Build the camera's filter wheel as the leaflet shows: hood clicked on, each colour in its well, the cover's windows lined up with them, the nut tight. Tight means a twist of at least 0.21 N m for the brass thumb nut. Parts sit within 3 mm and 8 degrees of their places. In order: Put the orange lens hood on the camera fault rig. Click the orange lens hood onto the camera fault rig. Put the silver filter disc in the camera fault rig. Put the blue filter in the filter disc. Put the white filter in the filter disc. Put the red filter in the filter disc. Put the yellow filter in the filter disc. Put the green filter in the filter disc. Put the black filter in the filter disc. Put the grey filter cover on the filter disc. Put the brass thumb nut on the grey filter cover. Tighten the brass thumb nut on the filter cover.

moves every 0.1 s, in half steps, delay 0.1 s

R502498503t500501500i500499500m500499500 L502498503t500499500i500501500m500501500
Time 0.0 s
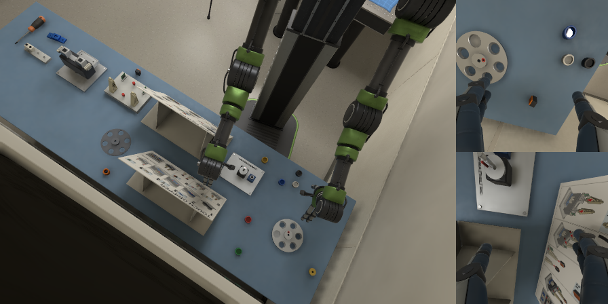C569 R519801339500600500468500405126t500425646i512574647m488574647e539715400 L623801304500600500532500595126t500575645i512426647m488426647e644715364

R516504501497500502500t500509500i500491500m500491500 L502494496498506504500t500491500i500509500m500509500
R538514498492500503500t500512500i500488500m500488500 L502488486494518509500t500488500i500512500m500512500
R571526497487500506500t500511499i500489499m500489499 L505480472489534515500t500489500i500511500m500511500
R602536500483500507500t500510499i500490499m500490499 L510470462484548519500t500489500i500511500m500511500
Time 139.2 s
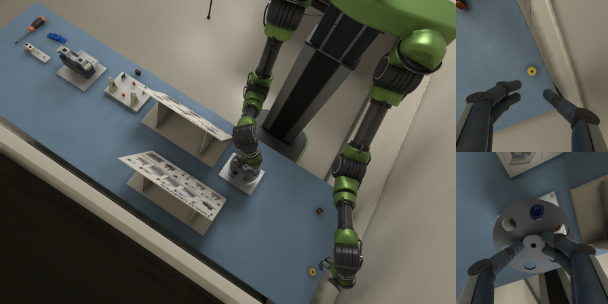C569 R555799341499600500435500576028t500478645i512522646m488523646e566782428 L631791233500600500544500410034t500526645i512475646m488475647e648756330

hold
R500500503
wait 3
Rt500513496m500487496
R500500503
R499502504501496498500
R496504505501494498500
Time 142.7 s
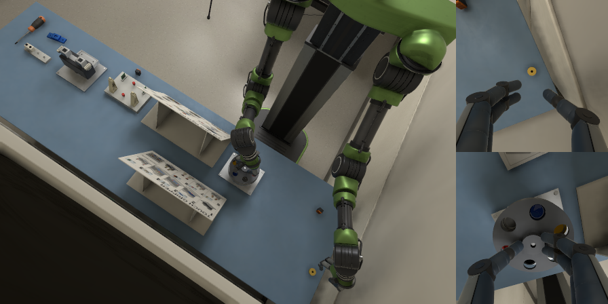C569 R555805342500600501432500573028t500478645i512522646m488522646e567782431 L631791233500600500544500410034t500526645i512475646m488475647e647756330

R498498499
R501498498
R503498497
R504498498
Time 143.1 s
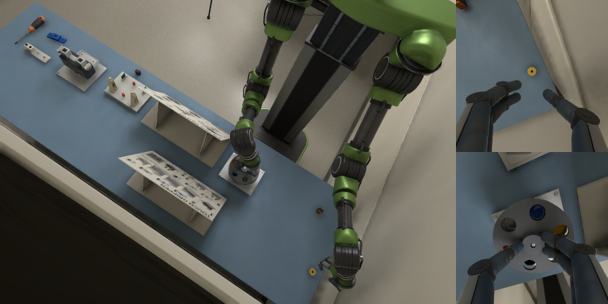C569 R555805341501600501432500573028t500478645i512522646m488522646e567782430 L631791234500600500544500410034t500526645i512475646m488475647e648756330

R504498501
R505498504
hold
R502500504
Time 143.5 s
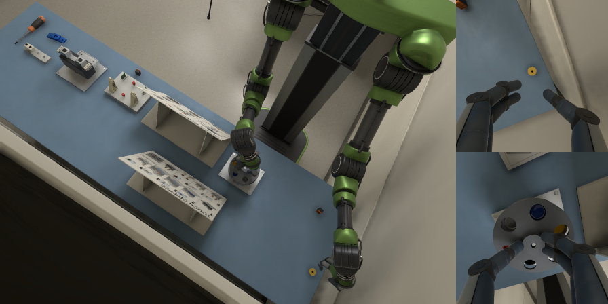C569 R555805342500600501432500573028t500478645i512522646m488523646e567782430 L630791234500600500544500410034t500526645i512475646m488475647e647756330

R500502503
hold
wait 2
R499504502
R500506503
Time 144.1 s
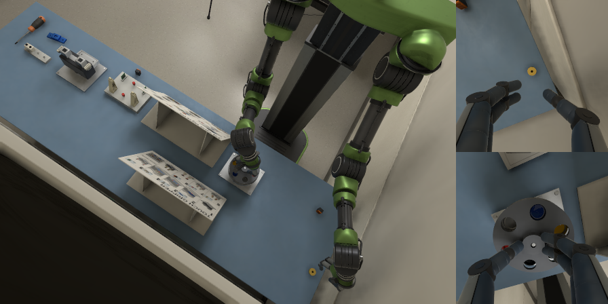C569 R555806342500600501432500573028t500478645i512522646m488523646e567782431 L631791233500600500544500410034t500526645i512475646m488475647e648756330

R500510503
R500510503
R500508503500502500500
R500504503500506500500
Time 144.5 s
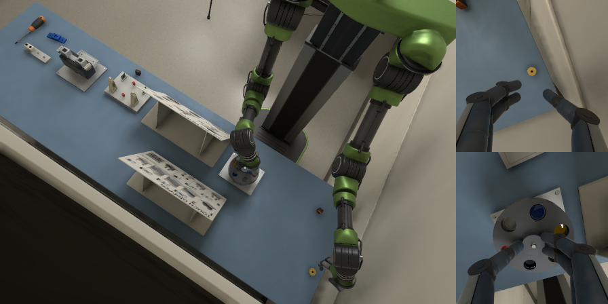C569 R555807342501600501432500573028t500478645i512522646m488523646e567782431 L631791233500600500544500410034t500526645i512475646m488475647e648756330

hold
hold
hold
Rt500510497i500492498m500490497 Lt500503500i500496500m500497499
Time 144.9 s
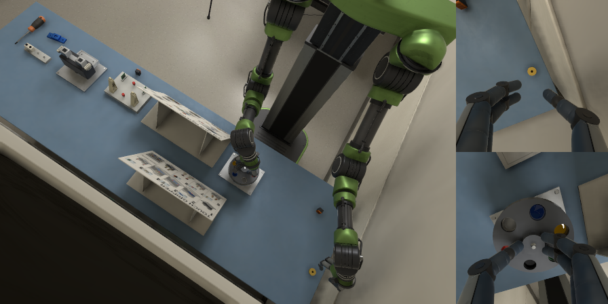C569 R555808342501600501434500575028t500478645i512522646m488523646e567783432 L631791234500600500544500410034t500526645i512475646m488475647e648756330

Rt500503499i500497499m500497499
Rt500499500i500501500m500501500 Lt500503500m500497500
Rt500498500i500502500m500502500
Rt500497500i500503500m500503500
Rt500495500i500504500m500504500
Rt500493500i500506500m500505500
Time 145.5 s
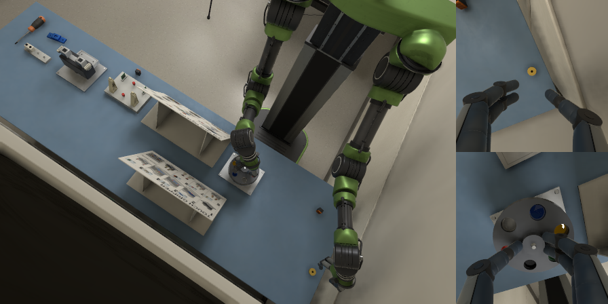C569 R555808342501600501434500575032t500476645i512525646m488525646e567783432 L631791233500600500544500410041t500530645i512471646m488472647e647756330

Rt500492500i500506500m500505500
Rt500493501i500506501m500504501
Rm500503501
R500496503 L500502503
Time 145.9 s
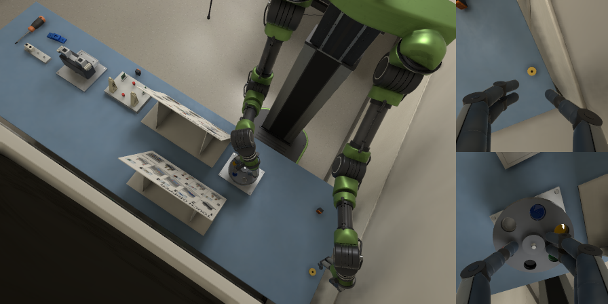C569 R555808342501600501434500575043t500470645i512530646m488530646e567783432 L631791233500600500544500410041t500530645i512471646m488472647e648756330

R500478503t500506499i500496499m500496499 L500520503
R502456510t500512497i500491498m500491498 L499546502
R513436533500498500500t500516495i500487497m500487497 L499576502
R528428565500494500500t500497501i500501501m500502501 L500596500
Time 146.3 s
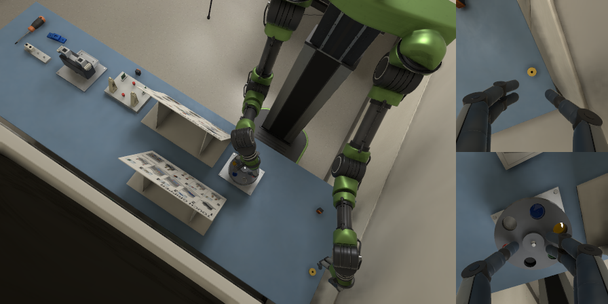C569 R555805342501600501434500575038t500473645i512528646m488527646e567782431 L631794233500600500544500410041t500530645i512471646m488472647e648756330

R543432591500490500500 L500598500
R551438606500488500500 L500588503
R552444613500488500500 L500566503
R551448612500488500500m500501500 L500546503
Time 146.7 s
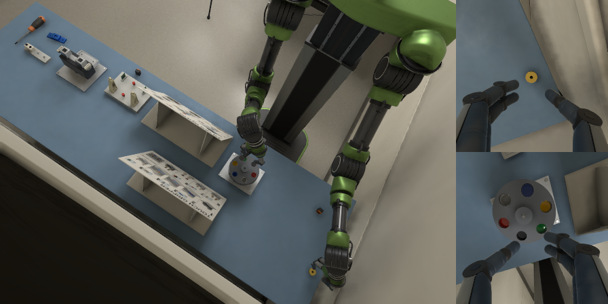C569 R561794354500600500431500572040t500471645i512528647m488528647e569784437 L631809233500600501544500410041t500530645i512471646m488472647e648758332

R546456602500488500500 L500526503
R539462585 L500512503
R530472566501494498500
R521480545501494498500
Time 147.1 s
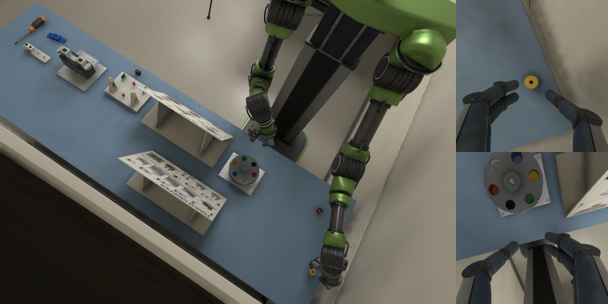C569 R568787368500600499427500568042t500470645i512529647m488529647e572786447 L631816233500600500544500410041t500530645i512471646m488472647e648758332

R513488528
hold
hold
hold
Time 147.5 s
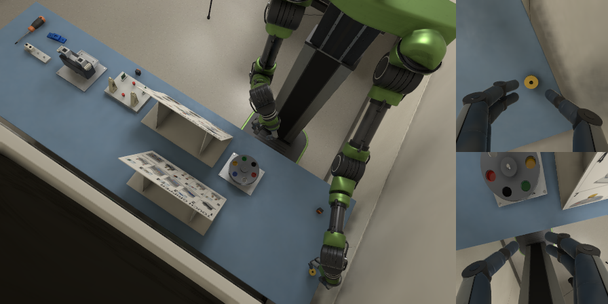C569 R571784376500600500425500566042t500470645i512529647m488529647e573786450 L631816233500600500544500410041t500530645i512471646m488472647e648758332

hold
hold
hold
R499502502
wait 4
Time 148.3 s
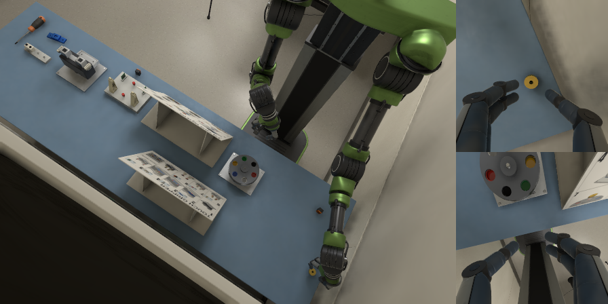C569 R571784376500600500425500566042t500470645i512529647m488529647e573786450 L631816233500600500544500410041t500530645i512471646m488472647e648758332

L500514503
L500530503
L500536503
L499534502499500502500
L500530503
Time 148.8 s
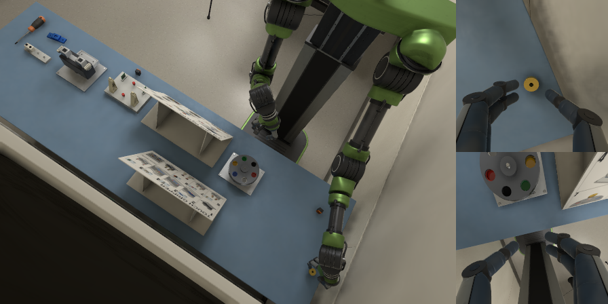C569 R571784376500600500425500566042t500470645i512529647m488529647e573786450 L631819233500600500544500410041t500530645i512471646m488472647e648757332

L500530503
L500526503
L500522503
L500514503
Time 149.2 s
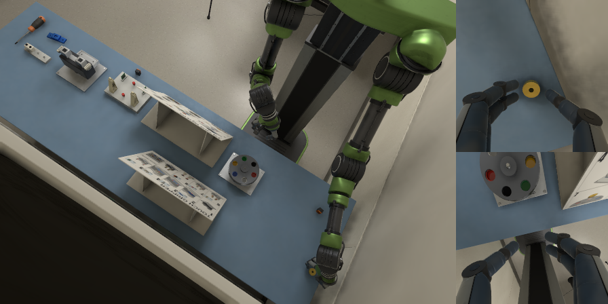C569 R571784376500600500425500566042t500470645i512529647m488529647e573786450 L631825233500600500544500410041t500530645i512471646m488472647e648757331

L500508503
hold
hold
hold
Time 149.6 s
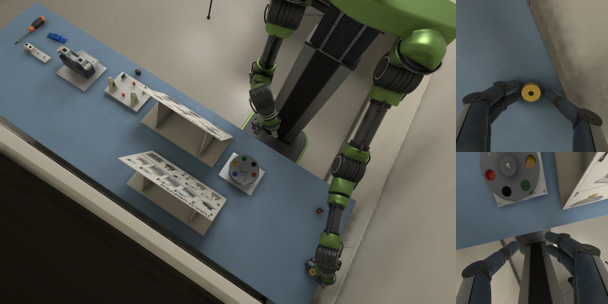C569 R571784376500600500425500566042t500470645i512529647m488529647e573786450 L631827233500600500544500410041t500530645i512471646m488472647e648757331

Lt500496500i500503500m500504500
Lt500495500i500504500m500505500
Lt500495500i500504500m500505500
Lt500495500i500504500m500505500
Lt500495500i500504500m500505500
